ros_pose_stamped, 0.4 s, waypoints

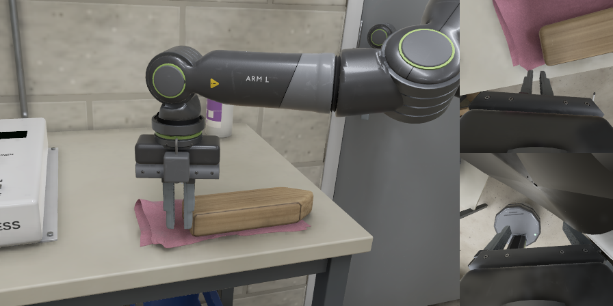R 325 -234 855, 0 0 -100, 0 -100 0, 110. L 439 595 869, -3 -1 -100, -88 -47 3, 14. Camera 129 1099 1207, 40 -84 -37, -89 -44 6
right_pose: {position: {x: 0.3250, y: -0.2340, z: 0.8549}, orientation: {x: 1.000, y: 0.000, z: -0.001, w: 0.001}}
right_gripper: {position: 0.1100}
left_pose: {position: {x: 0.4392, y: 0.5952, z: 0.8693}, orientation: {x: 0.857, y: -0.515, z: -0.008, w: 0.012}}
left_gripper: {position: 0.0137}

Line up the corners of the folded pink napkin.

right_pose: {position: {x: 0.3251, y: -0.2339, z: 0.8548}, orientation: {x: 1.000, y: 0.000, z: -0.001, w: 0.001}}
left_pose: {position: {x: 0.4330, y: 0.5845, z: 0.9035}, orientation: {x: 0.903, y: -0.429, z: 0.026, w: -0.008}}
left_gripper: {position: 0.0537}
